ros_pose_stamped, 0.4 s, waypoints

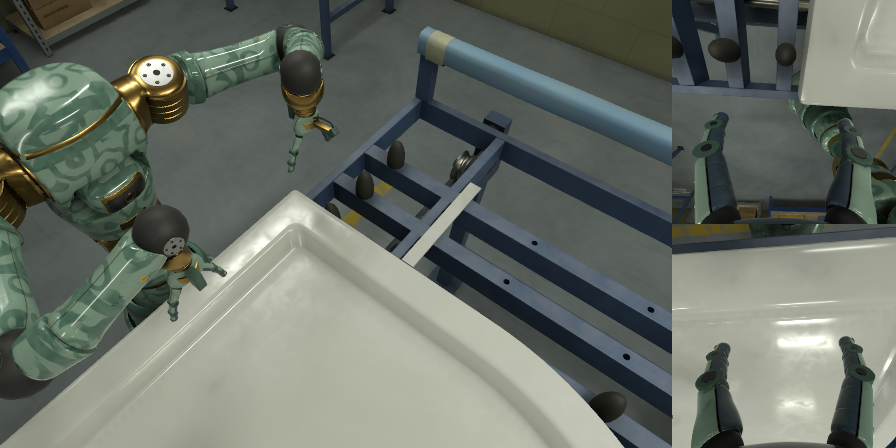R 356 -34 1002, 0 0 -100, 0 100 0, 83, tips 0 -50 96, 0 49 97. L 307 279 1031, 0 0 -100, 0 -100 0, 83, tips 0 50 96, 0 -49 97. Camera 750 -131 1647, -40 42 -82, 76 65 -3
right_pose: {position: {x: 0.3563, y: -0.0345, z: 1.0018}, orientation: {x: 0.000, y: -1.000, z: 0.001, w: 0.001}}
right_gripper: {position: 0.0832}
right_thumb: {thumb_x: 0.0000, thumb_y: -0.0495, thumb_z: 0.0964}
right_index: {index_x: 0.0000, index_y: 0.0490, index_z: 0.0969}
left_pose: {position: {x: 0.3068, y: 0.2790, z: 1.0306}, orientation: {x: 1.000, y: 0.000, z: -0.001, w: 0.001}}
left_gripper: {position: 0.0832}
left_thumb: {thumb_x: 0.0000, thumb_y: 0.0496, thumb_z: 0.0964}
left_index: {index_x: 0.0000, index_y: -0.0493, index_z: 0.0967}

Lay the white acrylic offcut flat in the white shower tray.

right_pose: {position: {x: 0.3560, y: -0.0342, z: 0.9687}, orientation: {x: 0.000, y: -1.000, z: 0.001, w: 0.000}}
left_pose: {position: {x: 0.3067, y: 0.2795, z: 0.9969}, orientation: {x: 1.000, y: 0.000, z: -0.001, w: 0.000}}
